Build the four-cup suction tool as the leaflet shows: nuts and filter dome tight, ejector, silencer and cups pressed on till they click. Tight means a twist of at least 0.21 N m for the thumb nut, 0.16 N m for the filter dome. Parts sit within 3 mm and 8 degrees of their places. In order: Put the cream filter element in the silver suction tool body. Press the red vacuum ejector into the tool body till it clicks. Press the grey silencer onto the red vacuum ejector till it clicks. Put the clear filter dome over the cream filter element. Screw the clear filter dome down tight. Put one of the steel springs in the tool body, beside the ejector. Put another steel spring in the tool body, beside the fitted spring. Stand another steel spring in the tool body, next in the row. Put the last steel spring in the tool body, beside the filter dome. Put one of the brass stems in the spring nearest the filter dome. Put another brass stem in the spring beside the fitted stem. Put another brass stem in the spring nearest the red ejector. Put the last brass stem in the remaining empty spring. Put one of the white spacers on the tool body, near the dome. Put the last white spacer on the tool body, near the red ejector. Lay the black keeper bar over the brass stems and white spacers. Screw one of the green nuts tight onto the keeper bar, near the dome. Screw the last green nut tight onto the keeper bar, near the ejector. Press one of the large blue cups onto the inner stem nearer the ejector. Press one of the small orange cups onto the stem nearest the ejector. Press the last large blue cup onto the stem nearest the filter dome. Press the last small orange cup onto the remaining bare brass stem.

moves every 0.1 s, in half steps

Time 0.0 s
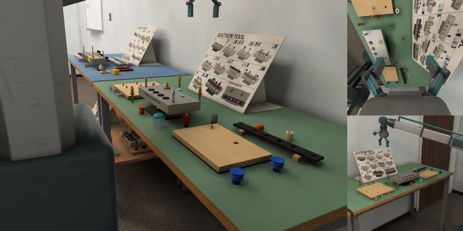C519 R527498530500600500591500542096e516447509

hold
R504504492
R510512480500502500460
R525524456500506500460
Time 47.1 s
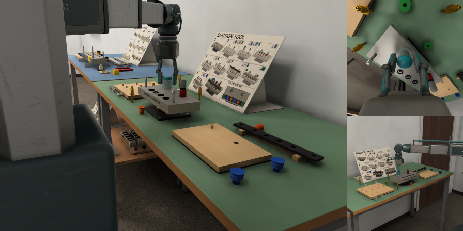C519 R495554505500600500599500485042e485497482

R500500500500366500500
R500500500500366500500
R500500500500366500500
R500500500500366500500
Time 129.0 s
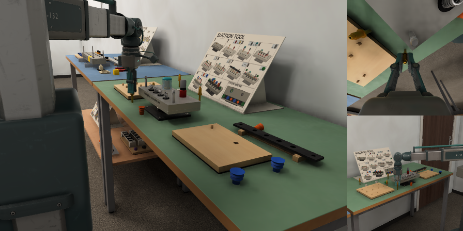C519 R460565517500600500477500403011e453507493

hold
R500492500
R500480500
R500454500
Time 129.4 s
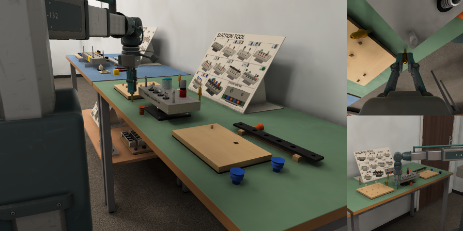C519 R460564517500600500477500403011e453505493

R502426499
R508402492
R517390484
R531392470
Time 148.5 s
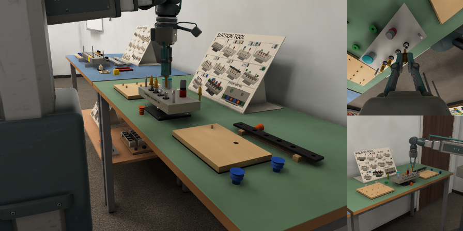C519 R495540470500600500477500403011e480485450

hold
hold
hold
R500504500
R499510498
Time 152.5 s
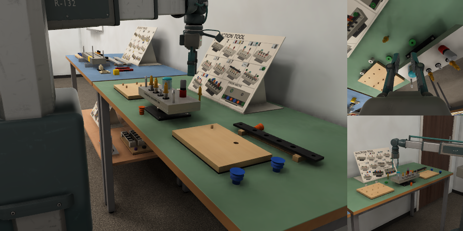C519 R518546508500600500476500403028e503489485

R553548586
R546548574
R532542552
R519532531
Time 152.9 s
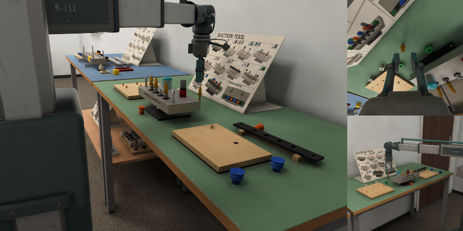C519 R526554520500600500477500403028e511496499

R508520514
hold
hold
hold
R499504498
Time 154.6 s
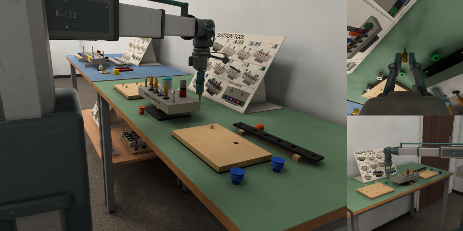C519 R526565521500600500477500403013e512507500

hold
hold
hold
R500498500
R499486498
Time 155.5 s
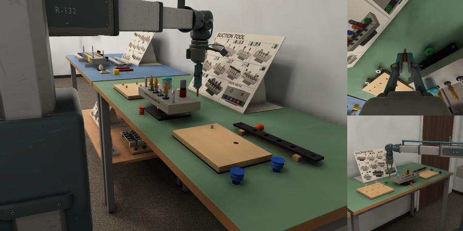C519 R523556517500600500477500403011e509500497

R436434429
R431442420
R426450416
R425456412
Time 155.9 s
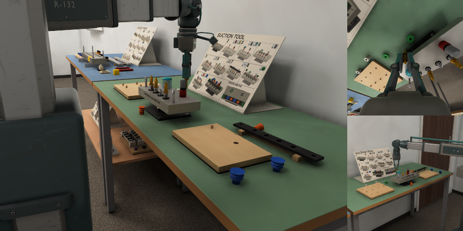C519 R510546503500600500477501403011e498491484

R425460412
R423464413
R424470415
R431480420
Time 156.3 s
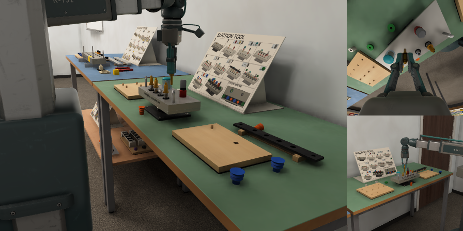C519 R497540487501600501477501403011e485486468

R442490433
R459502454
R476510473
hold
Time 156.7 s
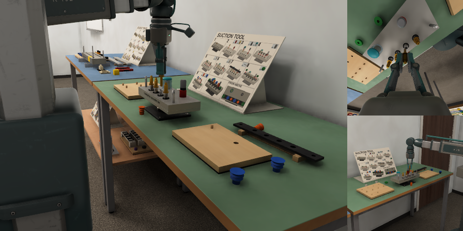C519 R490540480500600500477501403011e477485458

R497506497
R500502500
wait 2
R500504500498500501500
R500510500
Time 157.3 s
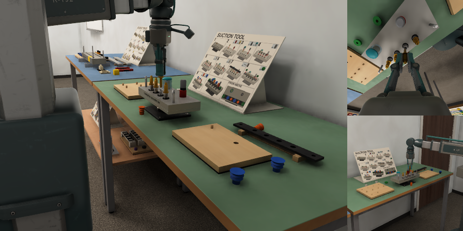C519 R490541479500600500477500403011e477486458

R500516500
R500522500
R500524500
R500526500
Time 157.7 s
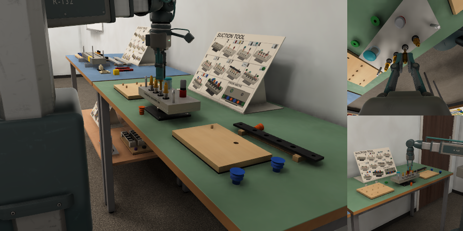C519 R490544479500600499477499403011e477489459

R500526500
R500526500
R500524500
R500522500
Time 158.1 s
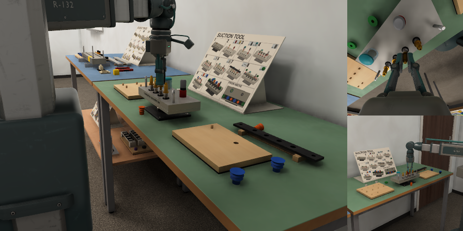C519 R490549479500600499477499403011e477493459

R500518500
R500514500
hold
hold
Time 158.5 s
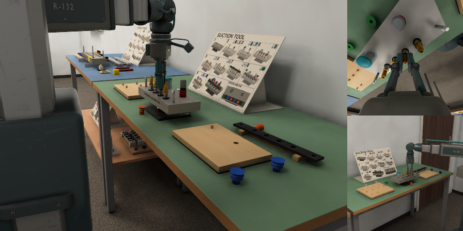C519 R490551479500600500477500403011e477495458

R500500500
hold
hold
hold
R500500500500500500509
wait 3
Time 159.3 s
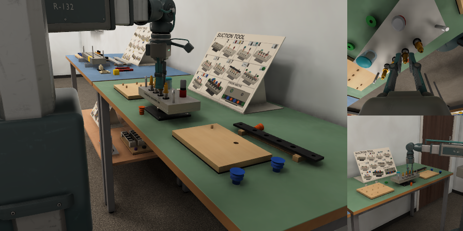C519 R490551479500600500477500403020e477495458

hold
R500490500
R500478500
R500456500
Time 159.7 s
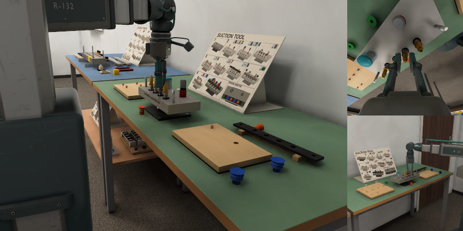C519 R490550479500600500477500403020e477493458

R500438500500500500516
R500436515500496500500
R500450537500492500500
R501470571500486500500
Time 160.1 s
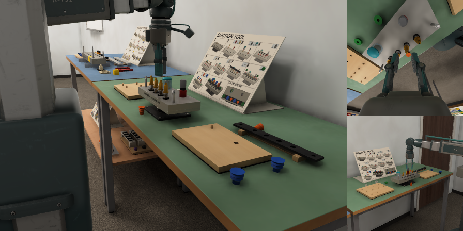C519 R490539482500600500478500402036e477485461

R502488599500482500500
R501500618500478500500
R502510625500478500500
R502516627501476502500
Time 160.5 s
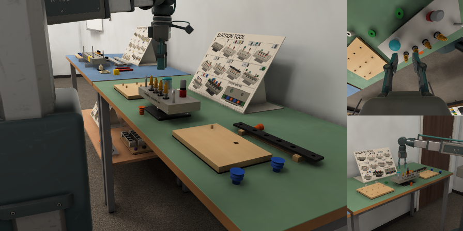C519 R490538500500600499490499400036e478484479

R502520627501476502500
R502524627500474500500
R502526625502474499500
R502530625502474499500
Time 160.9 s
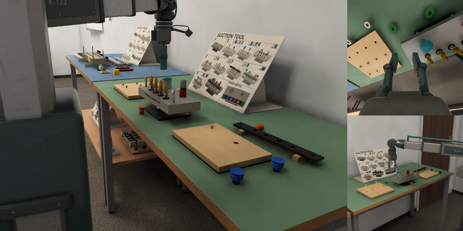C519 R490542523500600499506499400036e480487501

R501532623503474501500
R501534623500474500500
R501534623500474500500
R503538622502474499500
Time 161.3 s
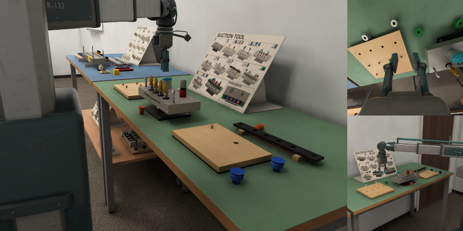C519 R491548544500600499522499402036e481492522

R502542620502474499500
R501546618502476499500
R502548616500478500500
R502552605501480502500
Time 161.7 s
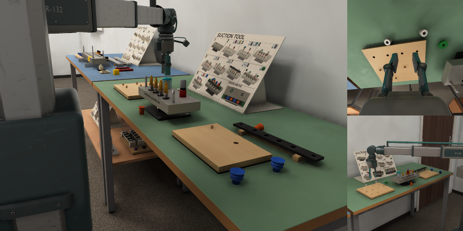C519 R491555563500600500534500406036e482499542

R502554588501482502500
R501546560502486499500
R500538532502492499500
R501524513
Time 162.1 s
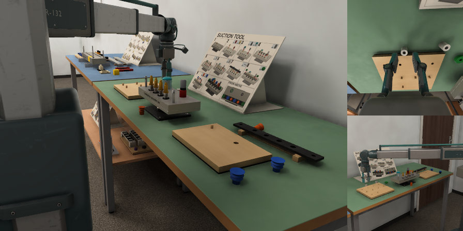C519 R491564578500600500544500410036e483506554

hold
hold
R500500500
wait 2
R500506500
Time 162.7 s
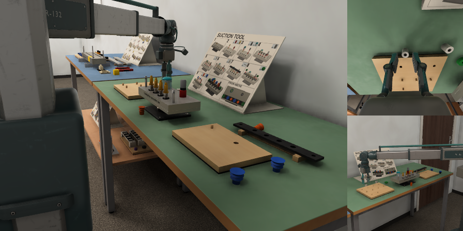C519 R491566578500600500545500410036e483508555

R501514502
R501528502
R501538502
R500536500
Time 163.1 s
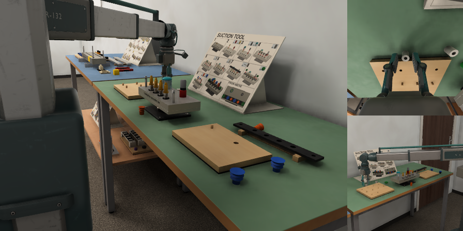C519 R491571579500600500545500410036e483511555

R500528500
R500516500
hold
hold
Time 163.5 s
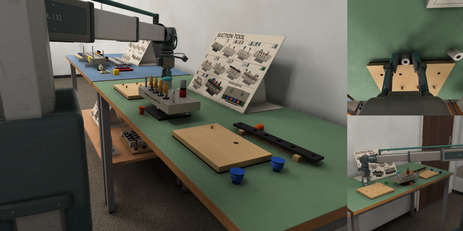C519 R491574579500600500545500410036e483515555

R500500500500500500479
hold
hold
hold
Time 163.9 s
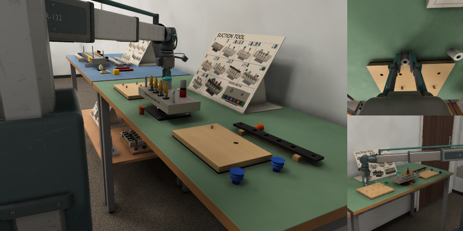C519 R491574579500600500545500410019e483515555

hold
hold
R500498500
R499488498
R500472496
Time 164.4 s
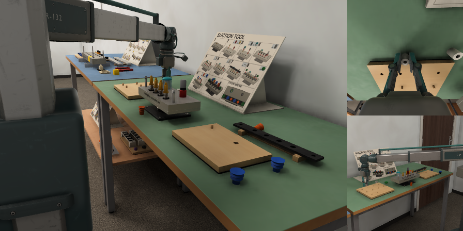C519 R491573578500600500545500410019e483514555

R496448480
R491426458
R484418429
R478422410
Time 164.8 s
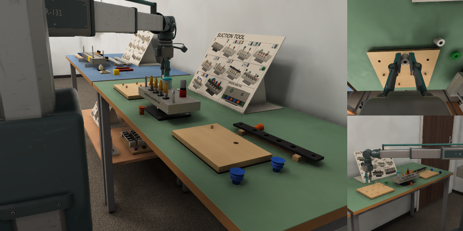C519 R490560570500600500545500410019e482504549

R474432394
R473442388
R472448384
R471454382
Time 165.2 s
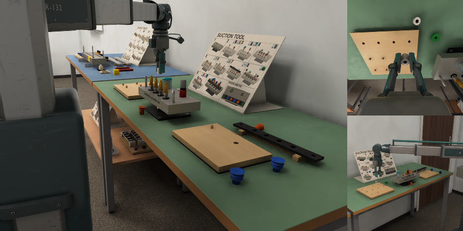C519 R485550551500600501544501410019e477494529

R470460380
R471464378
R471470378
R471474378
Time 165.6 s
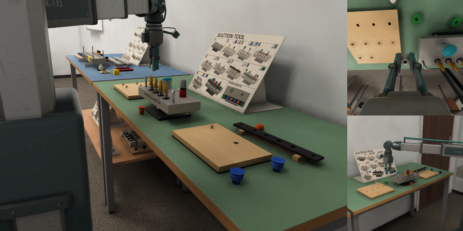C519 R480544529500600501545501410019e471489508

R473482386
R475492398
R482504425
R490512454
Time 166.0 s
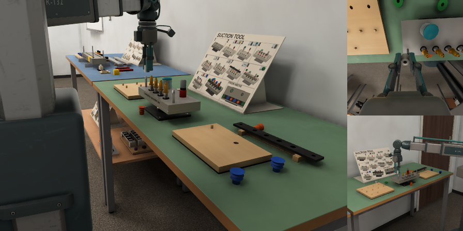C519 R476542513500600501544501410019e467487490

R494512481
hold
R499502498
hold
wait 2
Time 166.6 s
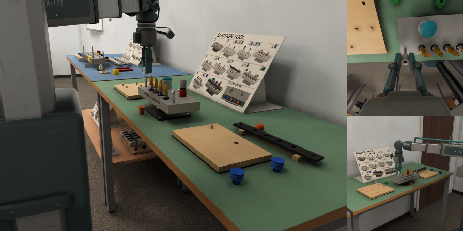C519 R475544511500600500545500410019e466488488

R500502500499500498500
R497506499
R497510499498500496500
R500512500
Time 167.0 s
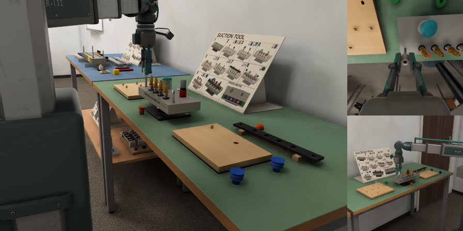C519 R475545511501600500545499410019e465489488

R500512500
R500512500
R500512500
R500512500
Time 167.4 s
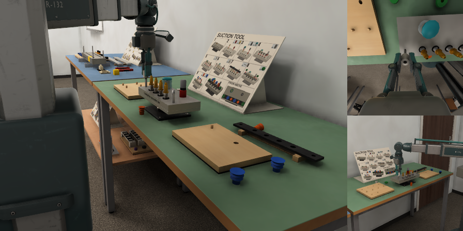C519 R475547511502600499545499410019e465491488

R500512500
R500512500
R500514500
R500514500
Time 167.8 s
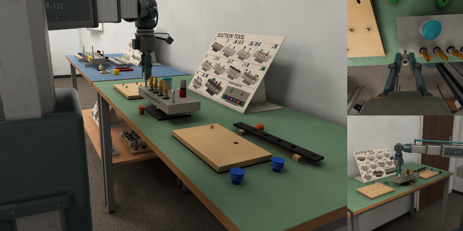C519 R475549511502600499545499410019e465493488

R500514500
R500512500
R500512500
R500512500
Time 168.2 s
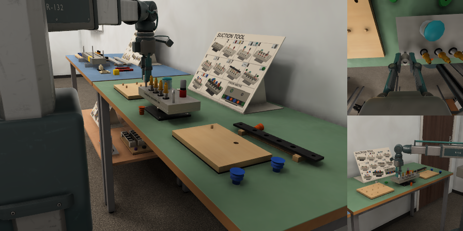C519 R475552511502600499545499410019e465495488

R500514500
R500514500
R500512500
R500512500
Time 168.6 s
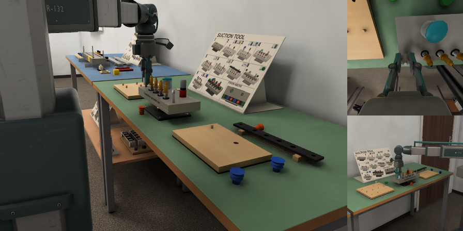C519 R475554511502600499545499410019e465497488

R500512500
R500514500
R500512500
R500510500
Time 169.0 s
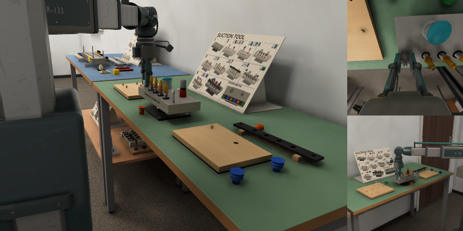C519 R475556511502600499545499410019e465499488

R500506500
hold
R500500500
hold
hold
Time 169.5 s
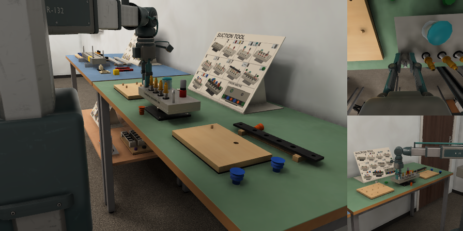C519 R475556511502600499545499410019e465499488

hold
hold
hold
R500500500500500500510
R500500500500500500509
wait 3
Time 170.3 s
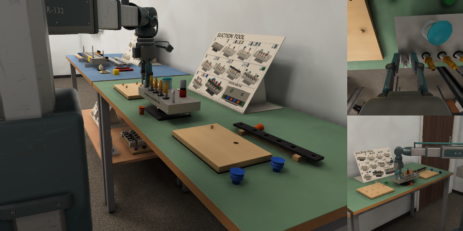C519 R475556511502600499545499410028e465499488

R500490500
R500474500
R501452502
R505436507500500500508
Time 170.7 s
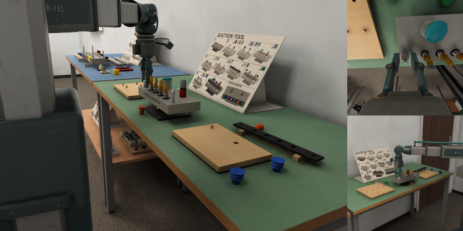C519 R475552511502600499545499410028e465496488

R520440527
R539458553
R559484582
R571508599499500503500
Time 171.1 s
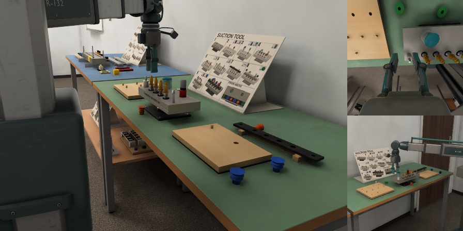C519 R481544518502600500545499410036e470489496

R576526605
R578540606501500502500
R577548604
R574558601
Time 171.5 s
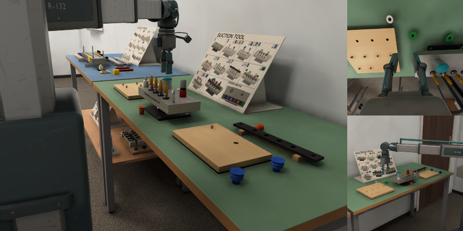C519 R494550537500600499545499410036e484494515

R565566590
R555570577503500501500
R540566555
R524552531
